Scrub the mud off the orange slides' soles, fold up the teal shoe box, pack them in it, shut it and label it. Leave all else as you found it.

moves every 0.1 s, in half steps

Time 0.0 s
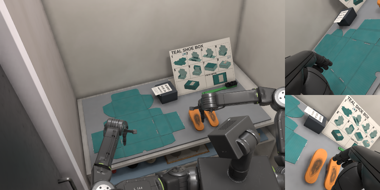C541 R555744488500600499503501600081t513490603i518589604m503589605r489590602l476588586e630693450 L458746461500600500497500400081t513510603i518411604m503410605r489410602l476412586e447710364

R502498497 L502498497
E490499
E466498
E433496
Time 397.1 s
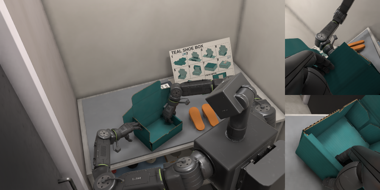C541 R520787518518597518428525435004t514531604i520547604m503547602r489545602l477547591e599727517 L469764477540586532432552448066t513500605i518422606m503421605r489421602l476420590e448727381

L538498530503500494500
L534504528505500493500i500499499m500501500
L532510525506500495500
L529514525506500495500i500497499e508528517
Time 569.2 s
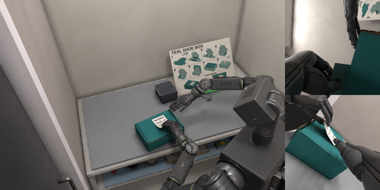C541 R538775523478597492407477470025t547587562i522620582m503629586r485622582l467601575e638727512 L509767492427534559491581442000t513464603i517454604m503459605r489460601l477458592e502769385

R488502489
R474506484499498503500
R459510475498496504500
R449512471498496504500
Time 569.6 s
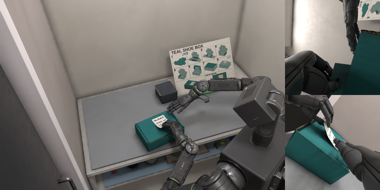C541 R533776521477597491408475469025t547587562i522620582m503629586r485622582l467601575e635728512 L509767491427534559491581442000t513464603i517454604m503459605r489460601l477458592e502769385

R448514470498496504500
R451516470501496504500
R462518475
R471520479
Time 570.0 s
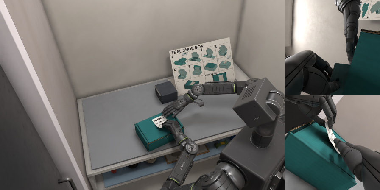C541 R525779517475596491409473467025t547587562i522620582m503629586r485622582l467601575e628731512 L509767491427534559491581442000t513464603i517454604m503459605r489460601l477458592e502769385

R480518485
R487516487
R493512493
R497510495
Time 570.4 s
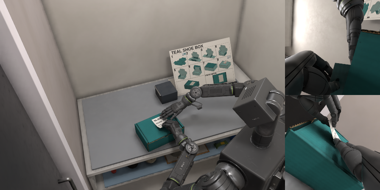C541 R523782515475596491409473467025t547587562i522620582m503629586r485622582l467601575e626733511 L509767491427534559491581442000t513464603i517454604m503459605r489460601l477458592e502769385

R498506497
R498504497
Rm500501499
Rm500501499
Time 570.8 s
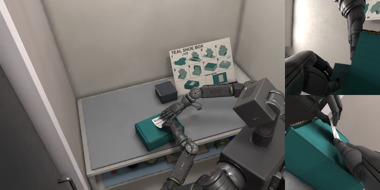C541 R523782515475596491409473467025t547587562i522620581m503630585r485622582l467601575e625734511 L509767491427534559491581442000t513464603i517454604m503459605r489460601l477458592e502769385

R501500497 Lt499495499i500504499
Rm500500499
hold
Rm500499501
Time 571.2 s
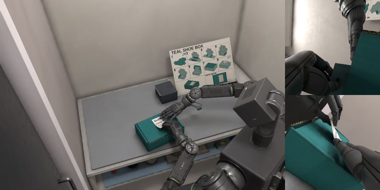C541 R523783515475596491409473467025t547587562i522621581m503629585r485622582l467601574e625734511 L510767491427534559491581442000t513464604i517454605m503459605r489460601l477458592e502769385

R501500497 Lt499497499i500502499m500502499
Rm500499501 L501498497t500500499i500500499m500501500
Rm500501499 L501496497t500501500i500499500m500499500r500499500l500499500
Lt500502500i500498500m500498500r500498500l500498500
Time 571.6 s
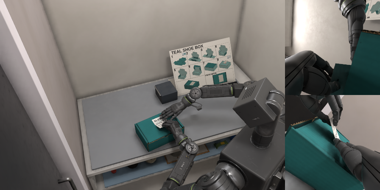C541 R523783515475596491409473467025t547587562i522620581m504629585r485622582l467601574e625734511 L509766491427534559491581442000t513466604i517453604m503458605r489459601l477458592e502769385

L502494496t500502500i500497500m500497499r500497500l500497500
R501500497m500500498 L503496493t500503500i500497500m500497500r500496500l500496500
L505496487t500510501i500491501m500489500r500488501l500490500
Rm500500499 L508496480t500512501i500493501m500489501l500488500
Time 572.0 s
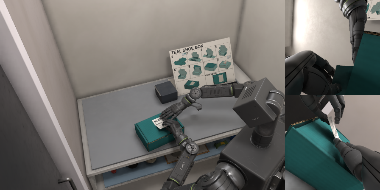C541 R523783515475596491409473467025t547587562i522620581m504630585r485622582l467601574e625734511 L510766490427534559491581442011t513472604i518447605m503450605r489451602l477450592e502769384

Rm500500499 L510496476t500512500i500496500m500492500r500491501l500491500
Rm500499499 L511496473t499508499l500495500
Rm499500499 L509496470
Rm499500498 L508496468i500500501
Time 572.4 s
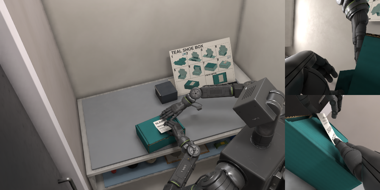C541 R523783515474596491410473467025t547587562i522620581m505629586r485622582l467601574e625734511 L512766486427534559491581442024t513482604i518445605m503445605r489445602l477443592e502770382

Rm499501497 L508494466t499501500
Rm498502496l500502498 L508494461t499499501
Rm498502495 L508492458t498498501
Rm498502494 L509490456e506510462
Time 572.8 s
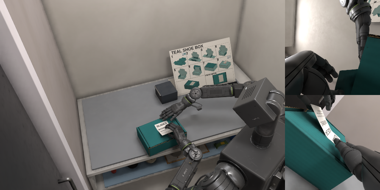C541 R523783515475596491409473467026t547587562i522620581m504631584r485622582l467603572e625734511 L513765480427534559491581442023t512481605i517445606m503445605r489445602l477443592e502770377

Rm498502494l499502498 L501486451t499497500
R499498498m500500498 L491480443t501496500
Rm501500501 L480476441
Rm501498504 L474474443
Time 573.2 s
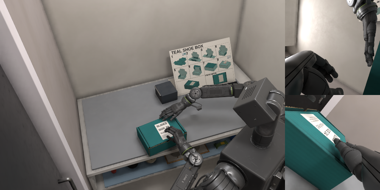C541 R523783515475596491409473467026t547587562i522621581m503632581r485622582l466604571e625734511 L511761472427534559491581442020t513477605i517445606m503445605r489445602l477443592e501770369

L475480456
Rm500498504 L484488472
hold
hold
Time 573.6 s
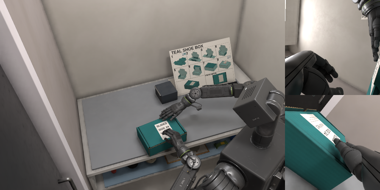C541 R523783515475596491409473467026t547587562i522620581m504630584r485622582l466604571e625734511 L509760467427534559491581442019t513477605i517445606m503445605r489445602l477443592e498768363

Rm500498502
Rm500497503
L501500497
R502494499m500499501 L504510488503504493500
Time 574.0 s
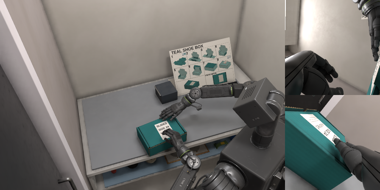C541 R523783515475596491409473467025t547587562i522620581m504630585r485622582l466604571e625734511 L508760467427534559491581442019t513477605i517445606m503445605r489445602l477443592e498768363

R501490497m500498501 L510522479502508484500
R499490491498500501500m500498502 L516536467502512474500
R495492482497500502500m500499501 L521548459503516469500
R489498469494500506500m500501500 L522552461504518466500
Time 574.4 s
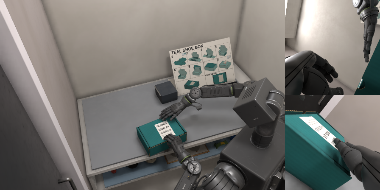C541 R522782514474596490410472468024t547587562i522620581m504628586r485622582l466604571e625734511 L511766462437543565498583444019t513477605i517445606m503445605r489445602l477443592e498768357

R484500458494502509500 L520552469504518466500
R479502451492502510500 L517548486502516467500
R480502449492500510500 L516544502503516469500
R483504454493500507500 L516542516501516470500
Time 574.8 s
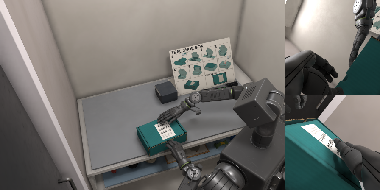C541 R519782506469594486411466469025t547587562i522620581m504629586r485622582l466604571e625736510 L515775461452552571508583445019t513477605i517445606m503445605r489445602l477443592e499767351

R486504461494500506500e493506497 L513540523501516470500
R489506473 L512536525503514472500
R492508481 L511534527502512474500
R495512489 L510528525503510479500e498504518
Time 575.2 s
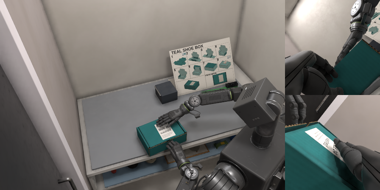C541 R517783502467593484412464470025t547587562i522620581m504629586r485622582l466604571e623737510 L517781465467557575517582445019t513477605i517445606m503445605r489445602l477443592e500768353

R497512492 L508522519500508483500
L505514511500506490500
Rm500501499
Rm500501499
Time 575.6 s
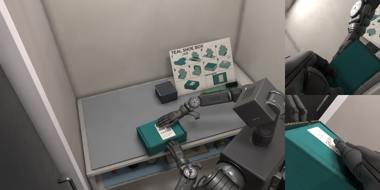C541 R516785501467593484412463470025t547587562i522620581m504630585r485622581l466604571e623738510 L518784468472559576520581445019t513477605i517445606m503445605r489445602l477443592e499768355

R501500497
Rm500500499
Rr500499501
Rm500499500 L500498500
R502500496 L498498504
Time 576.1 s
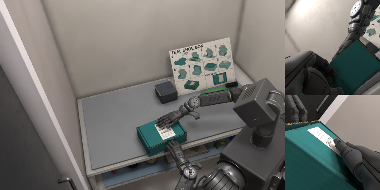C541 R516785501467593484412463470025t547587562i522620581m504629586r485622582l466604571e623738510 L518784468473559576520581445019t513477605i517445606m503445605r489445602l477443592e499768355

Rm500499501 L496498508
R503502493m500500499 L495498511
R503502493m501499500 L496498512
R503502493m501501498 L496500512m501498501
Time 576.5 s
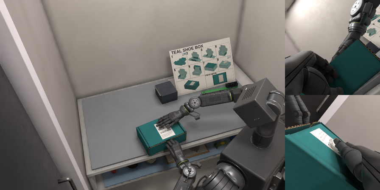C541 R516785500467593484412463470025t547587562i522620581m503629586r485622581l466604571e623738510 L517783469472559576520581445018t513477605i517445606m503447605r489445602l477443592e499768356

Rm501501498 L497500509
Rm502501498 Lm500497501
Rm502499499 Lm500497501
Rm502500498
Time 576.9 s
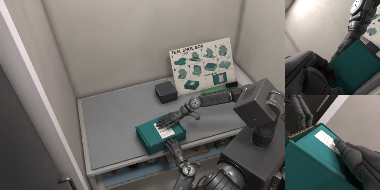C541 R517785500467593484412463470025t547587562i522620581m503629586r485622581l466604571e623738510 L517783470472559576520581445019t513477605i517445606m504446605r489445602l477443592e499769357

Rm501500497
Rr500499502 Lm499496501
Rm501501496
Rm500503494
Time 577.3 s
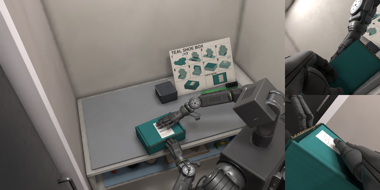C541 R517785500467593484412463470025t547587562i522620581m505630582r485623581l466604571e623738510 L517784471472559576520581445020t513477605i517445606m503444606r489445602l477443592e499769357

Rm499502500 Lm500498500
Rm499502500
R502500496m499497506 L500498500
R503500493m500496505r501498502 L498498504m500499500
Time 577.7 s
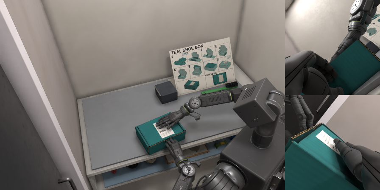C541 R517785500467593484412463470026t547587562i522620581m504631583r484623581l466604571e623738510 L517783471472559576520581445020t513477605i517445606m503444605r489445602l477443592e499769357

R504500488 L496498505
R504500485m501500500r501499501 L494500509
R505500482500500500500m500499501 L492500510m500499501
R504500481r501498501 L492500513
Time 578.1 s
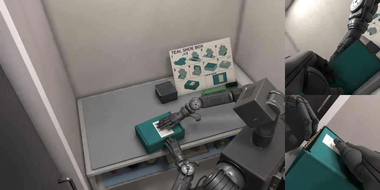C541 R517785498467593484412463470025t547587562i522620581m504629585r485622581l466604571e624738510 L516783472473559576520581445020t513477605i517445606m503444605r489445602l477443592e499769358

R504500481r501498501 L492498513
R505500479r501498501 L492500513
R507500481r501498502 L492500510m500501500
R506500484 L494500509
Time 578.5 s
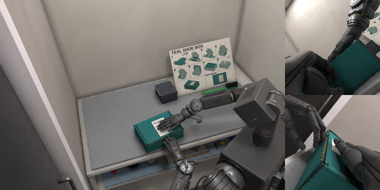C541 R518785495466593484412463471025t547587562i522620581m503629585r486621581l466604571e625737510 L514784474472559576520581445019t513477605i517445606m503445606r489445602l477443592e499769360

R504500485 L496498508
R504502488 L497498507m500499500
L498498504
Rr500499502
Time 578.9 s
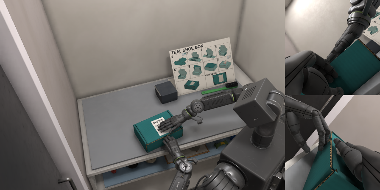C541 R518785493466593484412463471025t547587562i522620581m503629585r485621581l466604571e625737510 L514783475472559576520581445019t513477605i517445606m503446605r489445602l477443592e499769360

hold
hold
R502486499m501499502 L501496487m500497501
R503472498 L505492475
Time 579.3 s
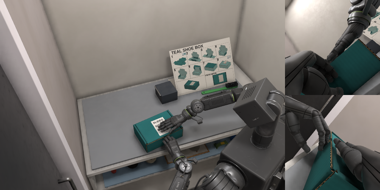C541 R519784493466593484412463471025t547587562i522620581m504629586r485621583l466604571e626737510 L514783475472559576520581445020t513477605i517445606m503444606r489445602l477443592e499769360

R504456499 L506488459m500498500
R506448498m500501498r500501499e505468511 L510486450m500501500
R507448500 L509486453
R507456500 L508490461m500501500
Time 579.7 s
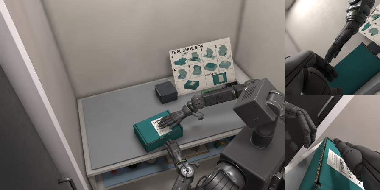C541 R519777494467593484412463470024t547587562i522620581m504628587r485621582l466604571e627732512 L515781467472559576520581445020t513477605i517445606m503444606r489445602l477443592e498767354

R504470499m500501498 L505494475
L503496486
Le493494500
hold
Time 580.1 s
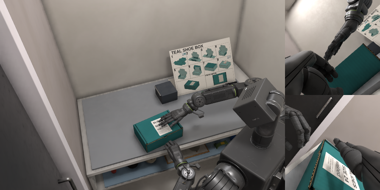C541 R520774494467593484412463470024t547587562i522620581m504627589r485621582l466604571e628730512 L515781465472559576520581445019t513477605i517445606m503445606r489445602l477443592e498766352

hold
hold
hold
R518488509 L488484489500504500500t500505500i500495500m500495500r500495500l500495500
R537478523 L472466480500508500500t500510500i500489500m500490500r500490500l500490500
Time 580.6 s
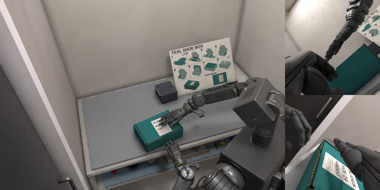C541 R521773495467593484412463470024t547587562i522620581m504627589r485621582l466604571e628730512 L514779464473559576519581444025t513479605i518442606m503442606r489442602l477440592e496765351

R558464540 L452444468500512500500t500515500i500485500m500486500r501488500l500485500
R575454553 L438430458500514500500t500517500i500483500m500484500r500484500l500485499
R589448563 L429418452500516500500t500518500i500483500m500482500r500482500l500486497
R595446569 L422412449502518499500t500518499i500486500m500482500r500483500l500487495
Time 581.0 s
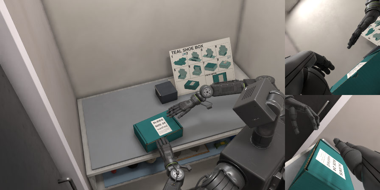C541 R533766504466593484412463471024t547587562i522620581m504627589r485621582l466604571e639727512 L504768458480559578515581443067t513500605i518420606m503421606r489421603l477420590e489753343

R595446569e575468486 L425410449502518499500t500513498i500488498m500486499r500486499l500490495
R587448564 L430414453500518500500r500491499
R573454554 L440426461500514500500t500503499
R558464543 L453442469500510500500
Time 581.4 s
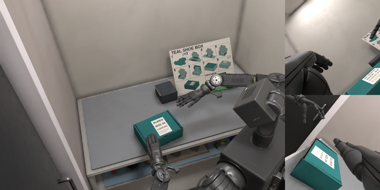C541 R547758514466593484412463470024t547587562i522620581m504627589r485621582l466604571e651723509 L493755451488559580510581442081t512510603i518411604m503410605r489410602l477414587e484736331

R537476526 L470464481500506500500
R521488513 L486482490
hold
hold
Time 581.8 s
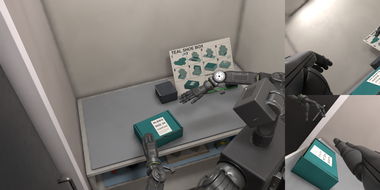C541 R550756517467593484412463470024t547587562i522620581m504627589r485621582l466604571e654721508 L490751449489559580509580441081t512511603i518411604m503410605r489410602l477414587e484731328

R502498499 Ll499498499
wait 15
Rl500501498
Rt507495503i499497504m500501499
Rt518475516i498489511m499495505r500496504l500501499
